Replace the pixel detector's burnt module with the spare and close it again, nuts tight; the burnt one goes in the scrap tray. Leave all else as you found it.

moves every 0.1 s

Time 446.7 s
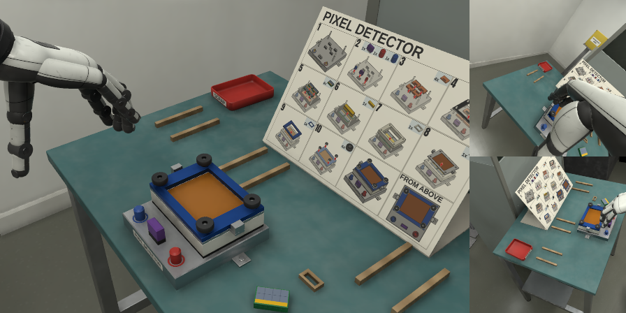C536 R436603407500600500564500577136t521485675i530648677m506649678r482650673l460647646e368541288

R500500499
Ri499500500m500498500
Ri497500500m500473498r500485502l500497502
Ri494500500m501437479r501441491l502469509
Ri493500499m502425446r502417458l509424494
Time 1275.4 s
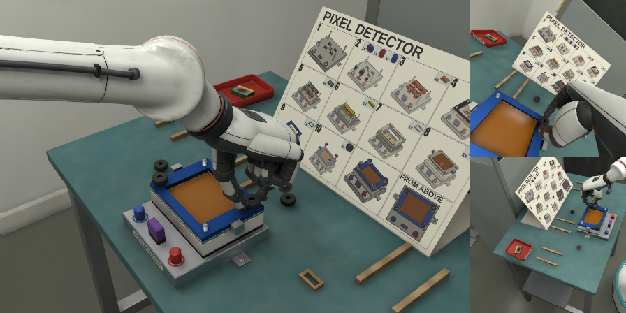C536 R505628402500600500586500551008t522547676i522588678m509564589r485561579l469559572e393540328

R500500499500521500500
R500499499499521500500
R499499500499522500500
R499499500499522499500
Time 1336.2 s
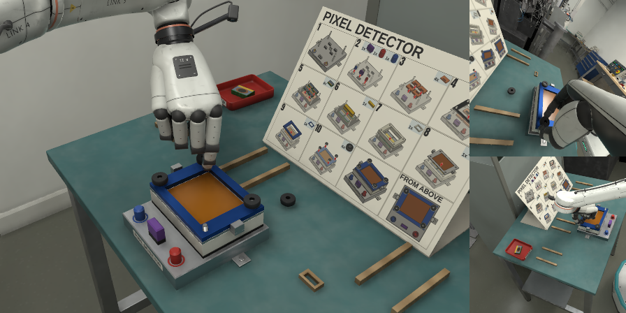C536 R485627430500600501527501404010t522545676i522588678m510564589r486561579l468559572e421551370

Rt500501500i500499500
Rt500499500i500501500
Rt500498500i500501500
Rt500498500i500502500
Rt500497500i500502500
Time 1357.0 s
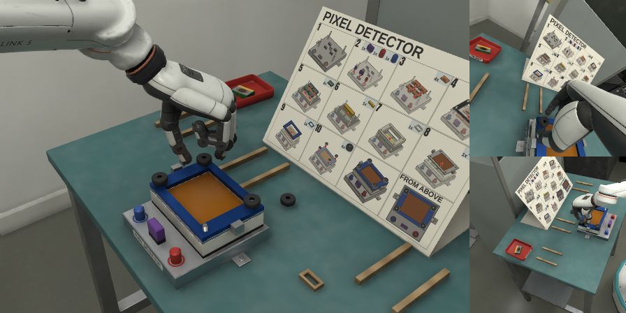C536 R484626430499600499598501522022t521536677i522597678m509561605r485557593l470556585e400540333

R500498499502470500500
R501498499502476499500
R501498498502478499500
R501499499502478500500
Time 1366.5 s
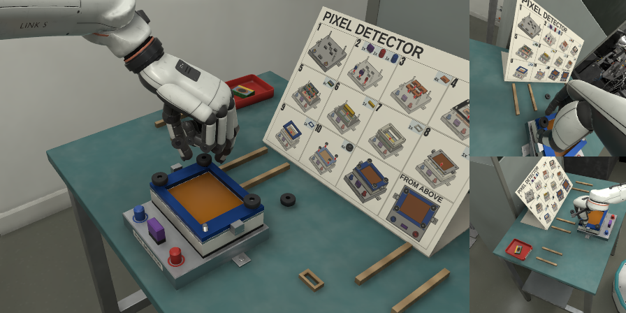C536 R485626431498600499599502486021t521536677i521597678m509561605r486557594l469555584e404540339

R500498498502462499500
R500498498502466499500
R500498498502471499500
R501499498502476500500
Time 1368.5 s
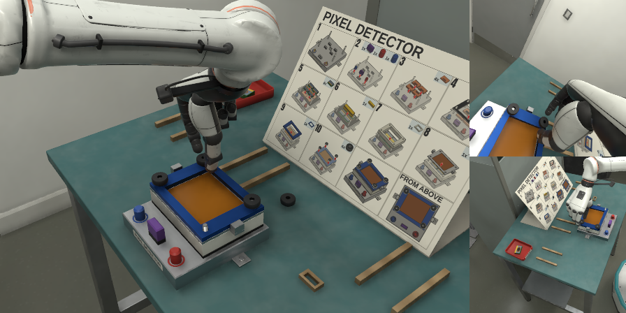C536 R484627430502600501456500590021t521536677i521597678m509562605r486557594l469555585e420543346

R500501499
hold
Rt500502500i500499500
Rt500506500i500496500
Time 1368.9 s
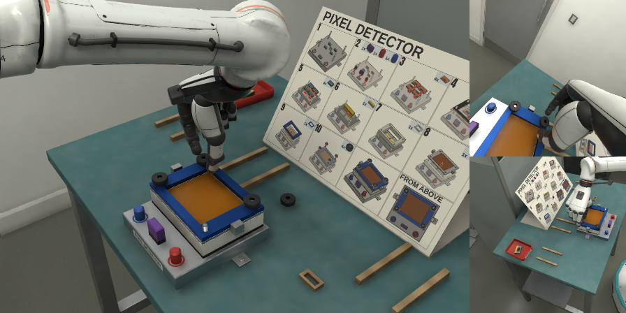C536 R484627430500600500449500586021t521537677i521597678m509562605r486557594l469555585e422544347

hold
Rt500505500i500495500
Rt500504500i500495500
Rt500504500i500495500
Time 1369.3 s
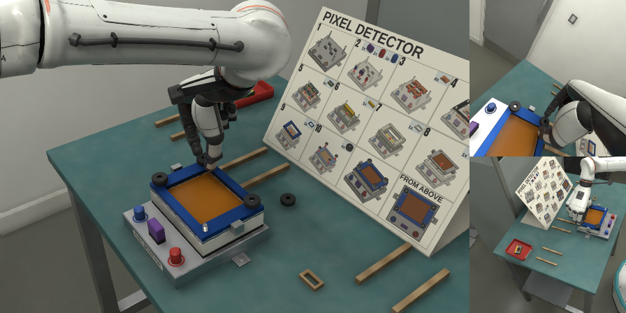C536 R484627430500600500449500586011t521544677i522591678m509562605r486557594l469555585e422544347

Rt500504500i500495500
Rt500503499i500497499
Rt501512496i502488496m500500497r500500497l501501497
Rt502521493i504479493m500499495r500500496l501501496
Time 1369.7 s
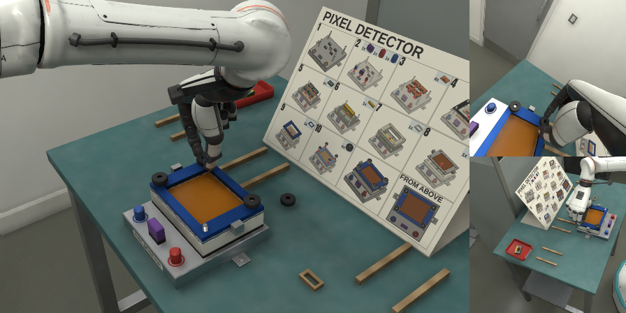C536 R484627430500600500449500586008t522546676i522588678m509562603r486557592l470556583e422544347

Rt502524492i504477492m500500495r500500496l501501496
Rt502524492i503477492m500500495r500500496l501501496
Ri503477492m500500496r500500496
Rm500500496r500501496l501501497
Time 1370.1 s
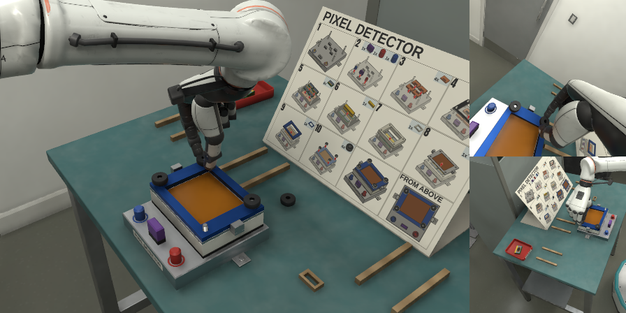C536 R484627430500600500449500586007t521547676i522588678m509562597r486557587l470557578e422544347

Rm500500496r500501496l500501497
Rm500500496r500501496l500501497
R499499499500504500500m500500496r499501496l500501497
R499498499500509500500m500501496r499501497l500501497
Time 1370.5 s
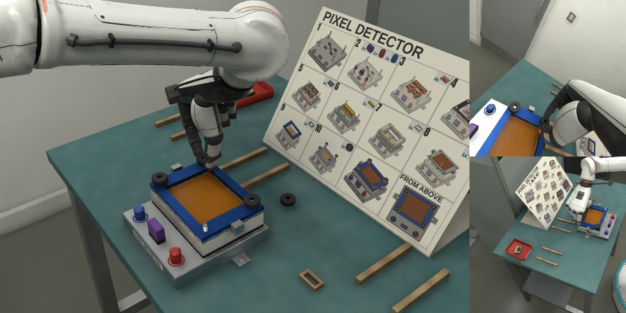C536 R484627430500600500451500587007t521547676i522588678m510562593r486558582l470558574e422544347

R499498499500516500500
R500498499501522499500t505523492m500501498r500502498l500501499
R500498499501524499500
R500498499500524499500
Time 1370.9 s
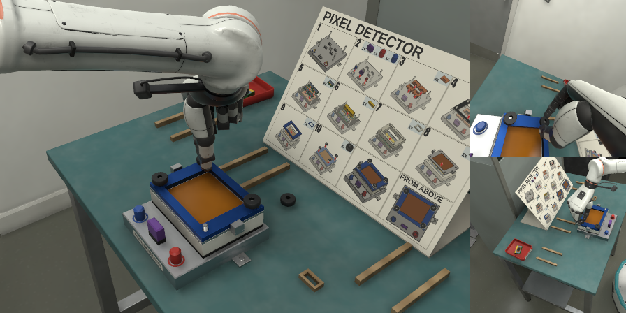C536 R484627430499600499484500599007t520547676i522588678m510564589r486560580l469560572e414541341

R500498499500525499500
R500499499501525499500
R500499499501524499500
R499499499500524499500
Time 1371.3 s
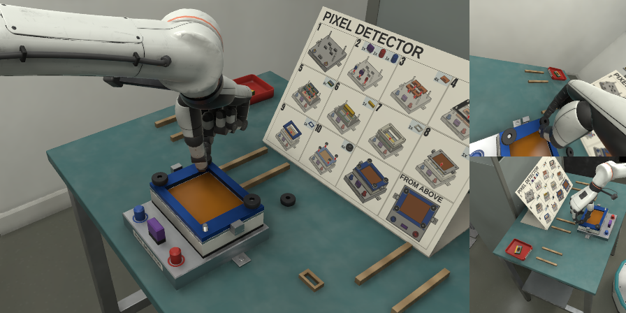C536 R484627430499600500522501598007t521547676i522588678m510564589r486560580l469560572e405540336

R499499499500525499500
R499499499500525499500
R499499499500523499500
R500499499500521499500
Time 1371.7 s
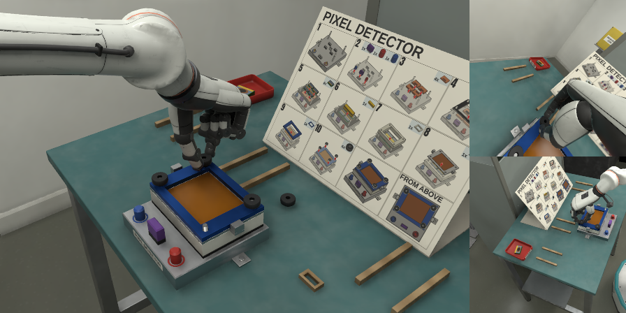C536 R484627430498600500556501583007t521547676i522588678m510564589r486560580l469560572e398540330

R500499499499521499500
R499499499499521499500
R499499499499521499500
R500499499499522499500
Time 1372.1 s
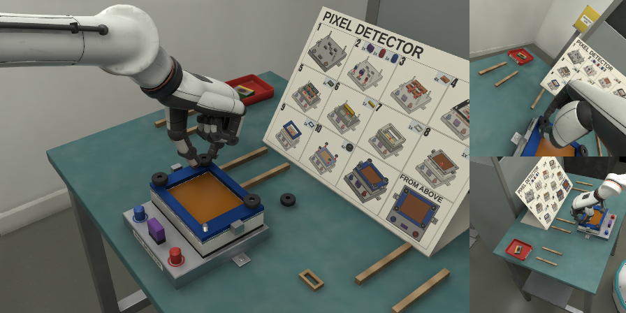C536 R484627430499600500579501561007t521547676i522588678m510564589r486560580l469560572e397540328

R500499499499523499500
R500499499499524499500
R500499499499524500500
R500499499499525500500
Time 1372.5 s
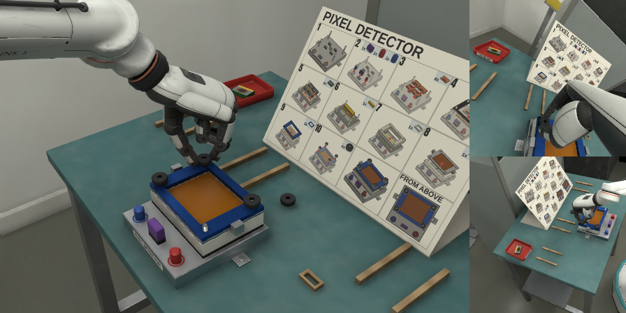C536 R484627430499600501596501528007t521547676i522588678m510564589r486560580l469560572e399540330

R500499499499525500500
R500499499499524500500
R500499499499524500500
R500499499499525500500
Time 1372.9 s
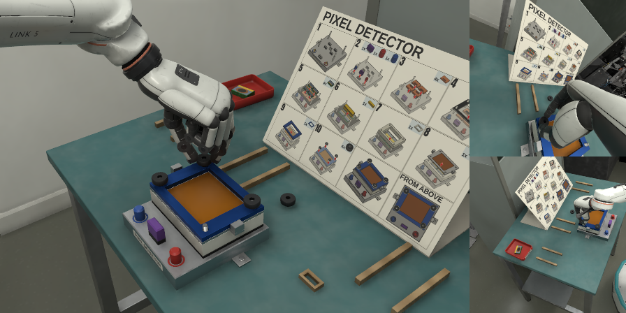C536 R484627430500600501600501490007t522547676i522588678m510564589r486560580l469560572e403540337

R500500499499524500500
R500500499499524501500
R500500499499524501500
R501500499499524501500
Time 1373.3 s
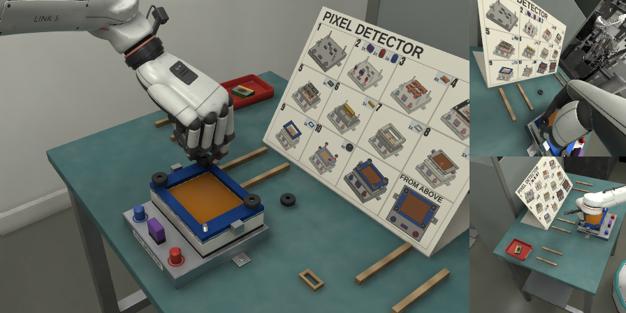C536 R485627430500600502589501454007t522547676i522587678m510564589r486560580l469560572e408541347

R501500499499524501500
R500500499499524501500
R500500499499524500500
R500500499499524501500
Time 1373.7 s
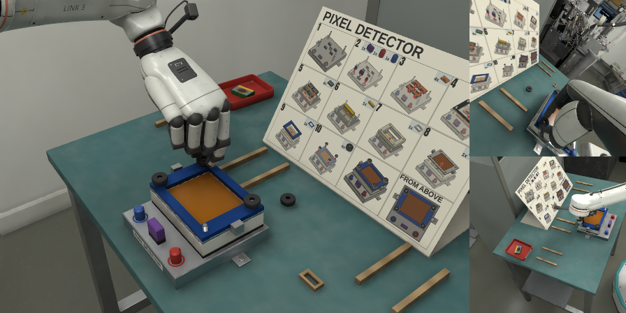C536 R485627430500600501566501425007t521547676i522587678m510564589r486560580l469560572e413545358

R500500499499524501500
R500500499499525501500
R500500498500523501500
R500500498500518501500
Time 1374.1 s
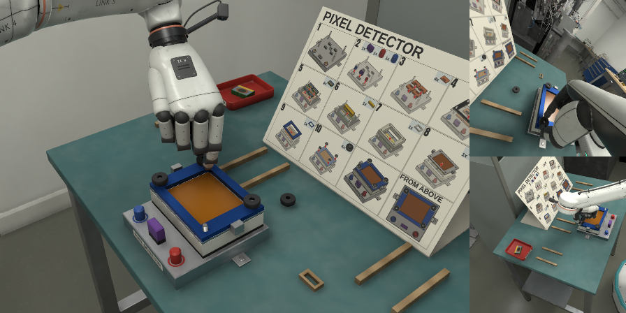C536 R485627430500600501538501408007t521547676i522587678m510564589r486560580l469560572e419549367

R500500498500513501500
R500500498499507501500t505523493r499501499
hold
hold
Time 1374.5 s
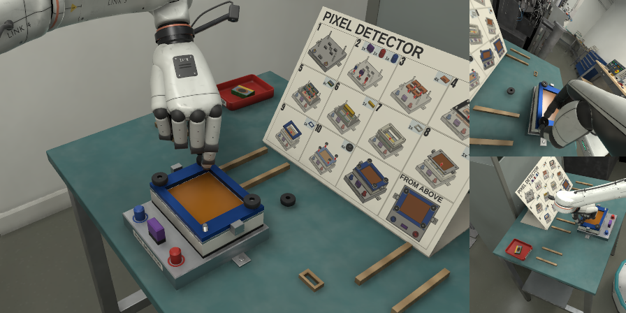C536 R485627430500600501526501404007t521547676i522587677m510564589r485561579l469560572e421551370

hold
R500500499
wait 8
Rt502512497i501489497
Rt500499500i500499500
Ri500501500
Rt500499500i500501500
Rt501499500i500502500
Rt501498500i500502500
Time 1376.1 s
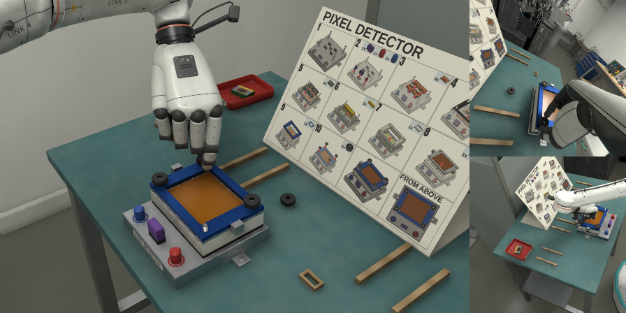C536 R485627430499600500527501404012t521544676i522590678m510564589r485561579l469560572e421551371

Rt501492500i500508500m500499506r500500504l501497503
Rt500492500i500506500r500498505l500498504
Rt499495500m499499511r500497510l501497508
Ri499501500m499500509l500499505
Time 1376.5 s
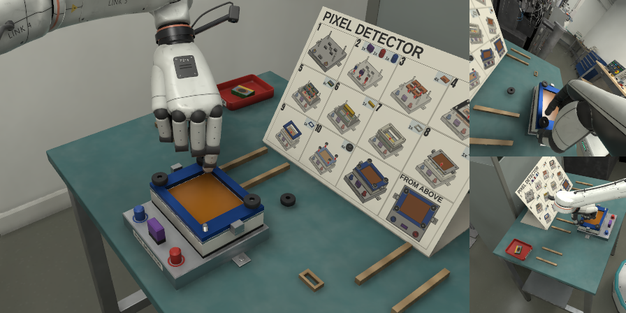C536 R485627430499600500527501404022t521536676i522596678m509562599r485558588l469556579e421551371

R500498499501496500500m499500507r500501505l501500502
R500495499501489500500r500500503l501500502
R499494498500480499500m500500503r500500503
R500496498500466499500l500500502
